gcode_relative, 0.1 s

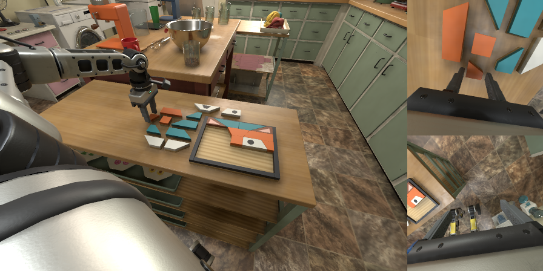R 479 -236 314, 0 0 -100, 0 -100 0, 110. L 365 533 31, 0 0 -100, -91 -42 0, 47. Base. Head 39 46. Camera 103 51 435, 54 44 -72, 63 -78 0

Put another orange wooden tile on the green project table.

T2 G91 G1 X3.0 Y-8.9 Z10.1
